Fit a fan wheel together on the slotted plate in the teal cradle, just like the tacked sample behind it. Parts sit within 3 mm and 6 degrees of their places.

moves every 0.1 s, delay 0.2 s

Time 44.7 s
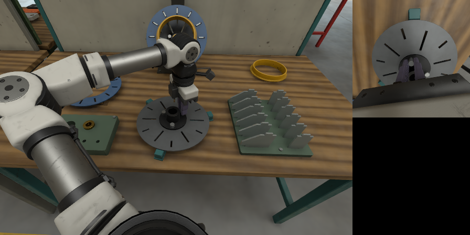C547 R505613360500600500542500409014e433554306

R500503500
R500504500
R500505500
R500504500
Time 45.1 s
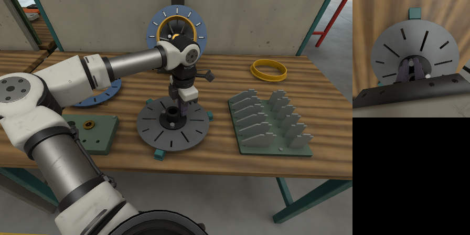C547 R505614360500600500542500409014e433554306

R500504500
hold
hold
hold
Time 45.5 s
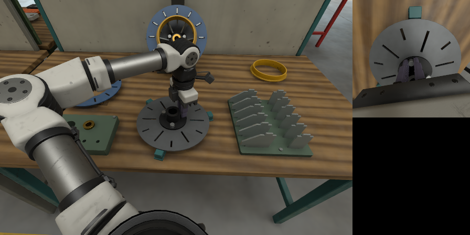C547 R505616360500600500542500409014e432555306

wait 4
R500502500500500500515
R500502500500500500514
hold
hold
hold
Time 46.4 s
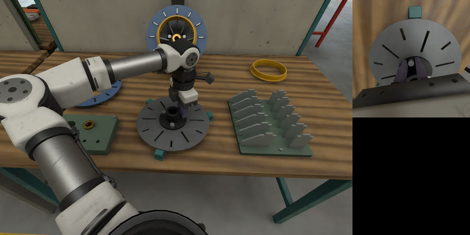C547 R505616360500600500542500409028e432555306

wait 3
R500491500
R500481500
R499471500
R496466500
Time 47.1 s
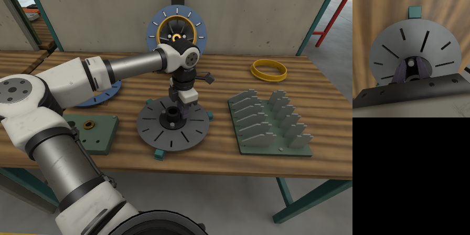C547 R505615360500600500542500409028e432555306

R482468497500502500500
R465475495500503500524
R453486493500503500500
R449495492500503500500
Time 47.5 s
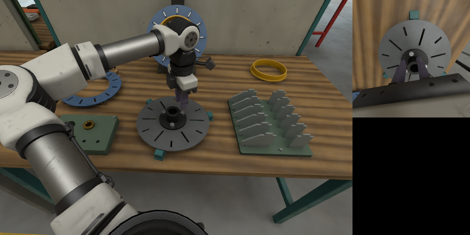C547 R500601359500600500541500409028e429548300

R447499492499504500500
R447500492499504500500
R447500492500504501500
R446500492500503501500
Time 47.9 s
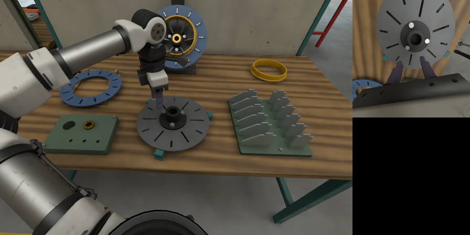C547 R481598356501600500537500407052e421550289

R446500493500503500500
R446501493500503500500
R447501492500504501500
R447502491500504501500
